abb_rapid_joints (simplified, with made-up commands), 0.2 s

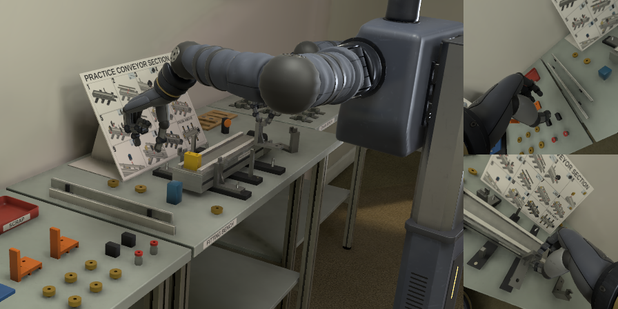R joints 71 48 -82 131 41 -83 74, 460 -120 150, 0 0 -100, 99 15 0, 9, tips 15 30 124, 15 61 125, 7 45 63, -10 43 56, -22 41 51. L joints 66 108 -68 132 73 -53 39, 389 431 220, 0 0 -100, -99 -11 0, 22, tips 15 -21 124, 15 -72 125, 6 -44 74, -10 -40 66, -22 -39 60. Torso joints 751. Base. Camera -524 1428 684, 54 -77 -33, -80 -59 7
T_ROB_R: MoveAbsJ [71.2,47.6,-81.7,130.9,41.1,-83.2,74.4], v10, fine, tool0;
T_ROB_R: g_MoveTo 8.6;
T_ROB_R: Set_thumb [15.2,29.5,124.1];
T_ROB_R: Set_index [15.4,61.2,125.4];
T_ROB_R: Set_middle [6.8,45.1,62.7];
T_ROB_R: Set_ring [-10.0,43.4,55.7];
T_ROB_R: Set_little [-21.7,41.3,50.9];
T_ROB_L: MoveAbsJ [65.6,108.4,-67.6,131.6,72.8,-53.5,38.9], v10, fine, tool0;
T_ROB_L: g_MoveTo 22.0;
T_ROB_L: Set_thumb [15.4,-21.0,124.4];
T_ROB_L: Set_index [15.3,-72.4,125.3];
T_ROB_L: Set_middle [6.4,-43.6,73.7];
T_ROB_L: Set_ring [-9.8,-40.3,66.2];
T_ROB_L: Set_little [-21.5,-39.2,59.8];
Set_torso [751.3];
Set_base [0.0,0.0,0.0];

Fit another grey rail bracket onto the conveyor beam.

T_ROB_R: MoveAbsJ [69.6,47.4,-82.6,130.5,38.9,-82.2,74.8], v80, fine, tool0;
T_ROB_R: g_MoveTo 0.0;
T_ROB_R: Set_thumb [16.2,43.3,119.8];
T_ROB_R: Set_index [17.3,47.0,120.8];
T_ROB_R: Set_middle [6.8,45.1,62.6];
T_ROB_R: Set_ring [-10.1,43.7,55.4];
T_ROB_R: Set_little [-21.3,41.3,50.9];
T_ROB_L: MoveAbsJ [65.6,108.6,-67.7,131.6,72.8,-53.3,38.9], v10, fine, tool0;
T_ROB_L: g_MoveTo 21.7;
T_ROB_L: Set_thumb [15.6,-21.1,124.4];
T_ROB_L: Set_index [15.3,-72.8,125.2];
T_ROB_L: Set_middle [6.4,-43.4,73.4];
T_ROB_L: Set_ring [-9.8,-40.4,66.3];
T_ROB_L: Set_little [-20.9,-39.2,59.1];
Set_base [-0.2,0.0,0.0];
